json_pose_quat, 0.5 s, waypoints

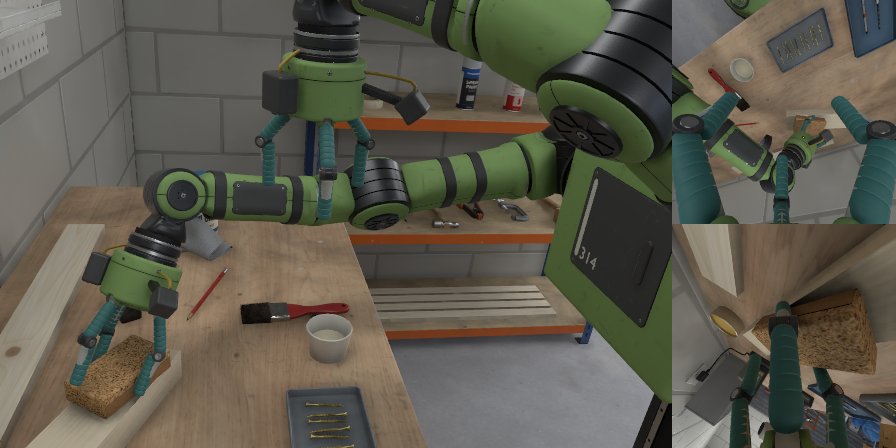R 713 -32 70, 34 46 -82, -49 -66 -57, 71. L 476 -36 301, 0 0 -100, 0 100 0, 102. Camera 558 530 538, -17 -89 -43, -99 15 7
{"right": {"position": [0.713, -0.032, 0.070], "rotation": [0.286, -0.906, 0.299, -0.093], "gripper": 0.071}, "left": {"position": [0.476, -0.036, 0.301], "rotation": [0.000, 0.000, -1.000, 0.000], "gripper": 0.102}}

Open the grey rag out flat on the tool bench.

{"right": {"position": [0.712, -0.031, 0.070], "rotation": [0.285, -0.907, 0.294, -0.097], "gripper": 0.102}}
